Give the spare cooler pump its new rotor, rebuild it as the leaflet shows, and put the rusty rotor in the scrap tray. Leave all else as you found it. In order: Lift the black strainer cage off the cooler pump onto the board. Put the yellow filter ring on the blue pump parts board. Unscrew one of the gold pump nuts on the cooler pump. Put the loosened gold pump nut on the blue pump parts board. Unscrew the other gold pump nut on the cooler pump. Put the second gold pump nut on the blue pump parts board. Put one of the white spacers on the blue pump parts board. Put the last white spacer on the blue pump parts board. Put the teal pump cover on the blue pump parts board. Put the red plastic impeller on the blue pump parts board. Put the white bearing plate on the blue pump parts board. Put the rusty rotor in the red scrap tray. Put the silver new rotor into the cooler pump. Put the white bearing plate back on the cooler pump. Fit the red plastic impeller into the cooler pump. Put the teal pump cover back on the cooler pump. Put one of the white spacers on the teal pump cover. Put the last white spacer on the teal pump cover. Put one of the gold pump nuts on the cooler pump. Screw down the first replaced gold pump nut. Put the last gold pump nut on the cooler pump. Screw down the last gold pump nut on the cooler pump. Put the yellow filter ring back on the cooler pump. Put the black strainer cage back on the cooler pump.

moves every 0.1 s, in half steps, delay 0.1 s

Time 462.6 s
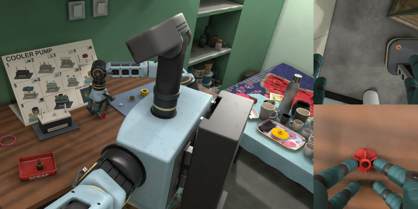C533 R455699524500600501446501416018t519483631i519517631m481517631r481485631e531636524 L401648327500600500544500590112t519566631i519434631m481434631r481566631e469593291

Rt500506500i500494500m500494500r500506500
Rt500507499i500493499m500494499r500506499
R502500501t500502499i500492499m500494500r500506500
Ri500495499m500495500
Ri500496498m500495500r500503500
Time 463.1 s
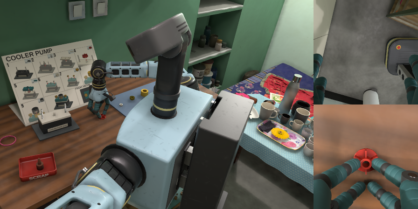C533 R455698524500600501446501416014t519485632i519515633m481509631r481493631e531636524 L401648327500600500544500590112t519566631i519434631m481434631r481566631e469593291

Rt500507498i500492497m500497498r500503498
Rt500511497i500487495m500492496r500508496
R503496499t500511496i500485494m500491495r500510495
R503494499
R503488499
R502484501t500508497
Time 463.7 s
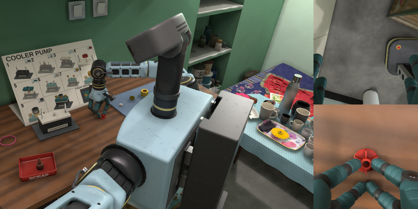C533 R455698524500600501446501416012t519487632i519515632m481507631r481495631e531636524 L401648327500600500544500590112t519566631i519434631m481434631r481566631e469593291

R502478501
R502476501
R501480498
hold
hold
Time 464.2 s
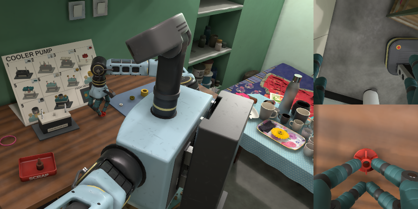C533 R455694524500600501446501416012t519487631i519515632m481507631r481495631e532635524 L401648327500600500544500590112t519566631i519434631m481434631r481566631e469593291

hold
hold
R500484500
R497464497
R491440495
R488422492
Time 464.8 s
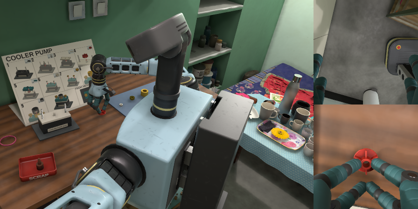C533 R455691524500600501446501416012t519487631i519515632m481507631r481495631e531634524 L401648327500600500544500590112t519566631i519434631m481434631r481566631e469593291

R479404486
R468398478
R449410465
R430430452
R414456444501498498500
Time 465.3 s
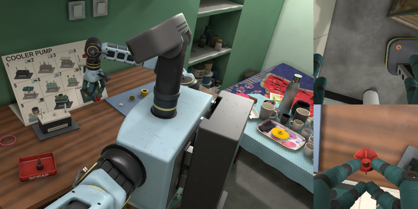C533 R449672521500600501446501416011t519487631i519514632m481507631r481495631e524630523 L401648327500600500544500590112t519566631i519434631m481434631r481566631e469593291

R405476439
R403490438
R404496436501498503500
R401494437
R403498438501498503500
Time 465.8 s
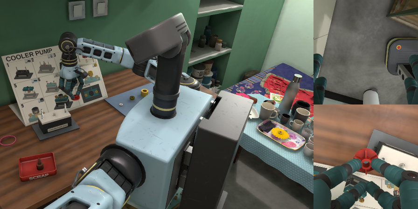C533 R428665508502600501447502415011t519487631i519514632m481507631r481495631e501627514 L401648327500600500544500590112t519566631i519434631m481434631r481566631e470593291

R419516448
R439538462501498503500
R467550480
R487550493
R500534500
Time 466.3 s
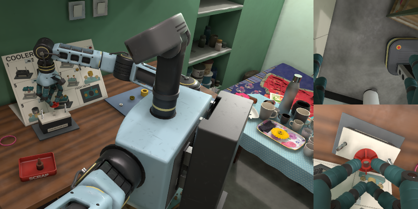C533 R410670497502600501448502415011t519487631i519514632m481507631r481495631e486626500 L401648327500600500544500590112t519566631i519434631m481434631r481566631e470593291

hold
hold
hold
hold
hold
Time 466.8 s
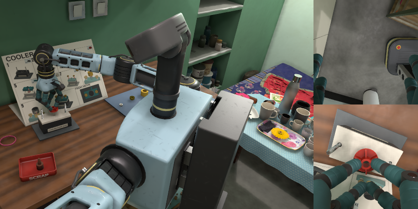C533 R410674497501600501448501415011t519487631i519514632m481507631r481495631e486628500 L401648327500600500544500590112t519566631i519434631m481434631r481566631e470593291

R503500503
R505500504
hold
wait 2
R503502499
R503506499
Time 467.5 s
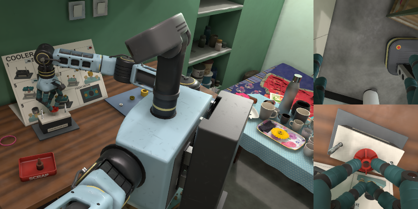C533 R410675497501600501448501415011t519487631i519514632m481507631r481495631e486628501 L401648327500600500544500590112t519566631i519434631m481434631r481566631e470593291

R503510499
R502512501
hold
hold
hold
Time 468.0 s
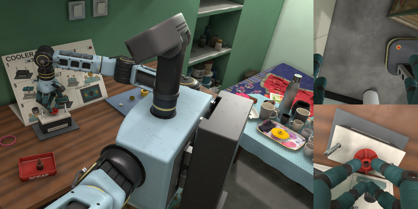C533 R410677497501600501448501415011t519487631i519514632m481507631r481495631e486629500 L401648327500600500544500590112t519566631i519434631m481434631r481566631e470593291

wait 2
R504502499
R504504499
R502504501
R502504501
R502504501
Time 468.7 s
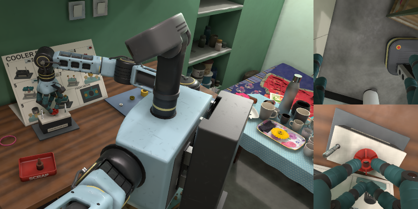C533 R410677497501600501448501415011t519487631i519514632m481507631r481495631e486630500 L401648327500600500544500590112t519566631i519434631m481434631r481566631e470593291

R504504501
R504504501
R504504501
R502504501
R502504501
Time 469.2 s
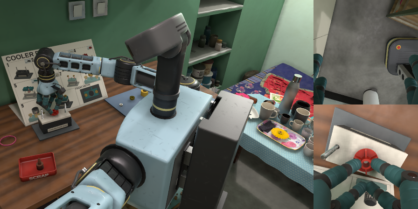C533 R410679497501600501448501415011t519487631i519514632m481507631r481495631e486630500 L401648327500600500544500590112t519566631i519434631m481434631r481566631e470593291

R503504499
R504504499
R504504501
R504504501
R502506501
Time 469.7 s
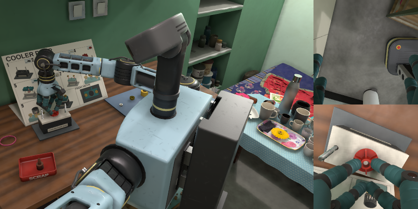C533 R410680497501600501448501415011t519487631i519514632m481507631r481495631e486630500 L401648327500600500544500590112t519566631i519434631m481434631r481566631e470593291

R502506501
hold
R504504501
R504504501
R504504501
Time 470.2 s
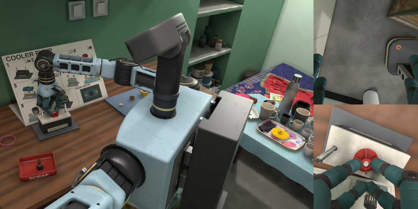C533 R410681497501600501448501415011t519487631i519514632m481507631r481495631e486631500 L401648327500600500544500590112t519566631i519434631m481434631r481566631e470593291

R502498501
R502498501
hold
hold
hold
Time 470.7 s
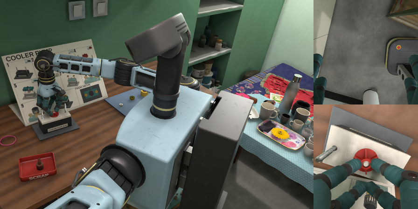C533 R410681497501600501448501415011t519487631i519514632m481507631r481495631e486631500 L401648327500600500544500590112t519566631i519434631m481434631r481566631e470593291

hold
Rt500507498i500486495m500493497r500508496
Rt500503499i500494498m500497498r500504498
Rt500499500i500501500m500501500r500499500
Rt500498500i500503500m500502500r500497500
Rt500496500i500505500m500504500r500495500
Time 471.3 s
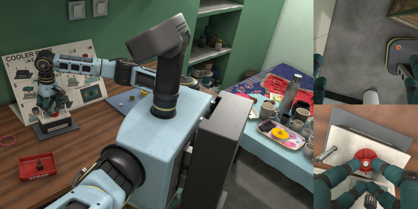C533 R410681497501600501448501415013t519486632i519515632m481508631r481494631e486631500 L401648327500600500544500590112t519566631i519434631m481434631r481566631e470593291

Rt500490499i500509499m500512500r500486500
Rt500490499i500509499m500512500
Rt500495499i500504499
Rt500501500i500500499r500495500
Ri500498500
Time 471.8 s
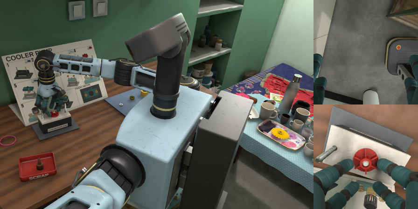C533 R410681497501600501448501415032t519476631i519524631m481519631r481481631e486631500 L401648327500600500544500590112t519566631i519434631m481434631r481566631e470593291

Ri500498500
R504490501t500501500
R504476501
R502456501
R503438499
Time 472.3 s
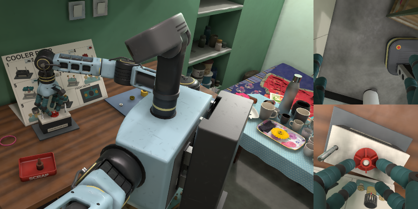C533 R410679497501600501448501415027t519478631i519522631m481521631r481479631e486630500 L401648327500600500544500590112t519566631i519434631m481434631r481566631e470593291

R503436499
R503446499
R502464501
hold
hold
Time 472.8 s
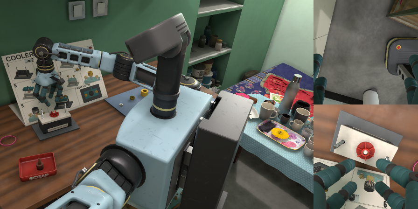C533 R410668497500600501448501415027t519479631i519522631m481521631r481479631e485625500 L401648327500600500544500590112t519566631i519434631m481434631r481566631e470593291

R504498501
hold
Rt500498500i500502500m500503500r500497500
R519498507500496500500t500486500i500514500m500515500r500485500
R541498517500492500500t500475500i500525500m500525500r500475500
R572496532500484500500
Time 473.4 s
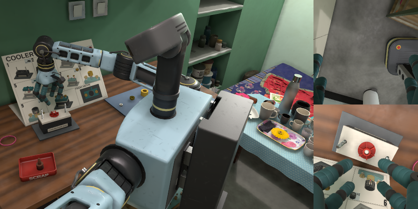C533 R411667498501600501449502414040t519471631i519528631m481528631r481472631e486625500 L401648327500600500544500590112t519566631i519434631m481434631r481566631e470593291

R598492545500478500500
R624490557498470499500
R642490565499466497500m500503500
R652490569499466497500
R654492567499466497500
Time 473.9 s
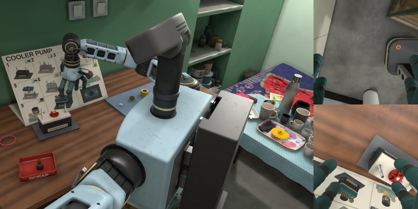C533 R435665509499600502467502406077t519454631i519546631m481546631r481454631e506628517 L401648327500600500544500590112t519566631i519434631m481434631r481566631e470593291

R653498565499466497500
R649500563499462496500
R649504563499462496500
R652506562499462496500
R656508562499462497500
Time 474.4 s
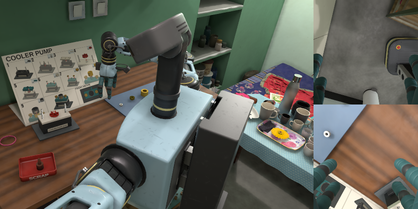C533 R469665523499600502494502400077t519453631i519546631m481547631r481454631e540627525 L401648327500600500544500590112t519566631i519434631m481434631r481566631e469593291

R658506562499462497500
R656506562499462497500
R654508563499462497500
R654510563501462498500e613466427
R655510561501462498500e599476425
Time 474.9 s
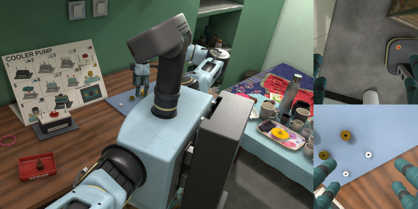C533 R503667536499600501523501403077t519453631i519546631m481547631r481454631e574618516 L401648327500600500544500590112t519566631i519434631m481434631r481566631e469593291

R655508561501464498500e584480424
R655506561501464498500e568480428
R643508557501462498500e552486438
R627512549501460498500e539492450
R606536542501470498500e525500466
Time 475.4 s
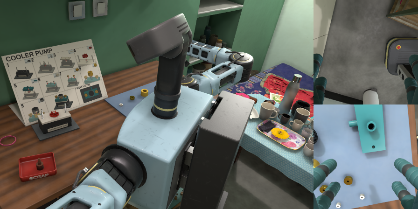C533 R536670550499600501551501414077t519453631i519546631m481547631r481454631e592613499 L401648327500600500544500590112t519566631i519434631m481434631r481566631e469593291

R585564534501482498500e516504480
R557580524e506508494
R531576513
R511554504
hold
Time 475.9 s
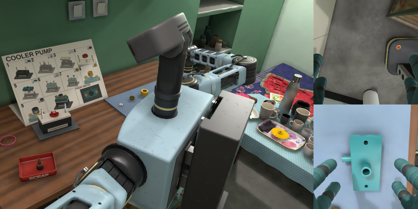C533 R551684556499600500560501420077t519453631i519546631m481547631r481454631e595614495 L402648327500600500544500590112t519566631i519434631m481434631r481566631e469593291

R500508500
hold
hold
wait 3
R497498497
hold
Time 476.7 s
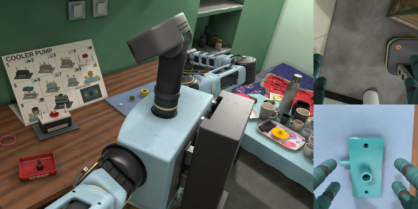C533 R551686556500600501560501420077t519453631i519546631m481547631r481454631e595614495 L401648327500600500544500590112t519566631i519434631m481434631r481566631e469593291

hold
hold
R503508499
R503518499
R503532499
R503540499
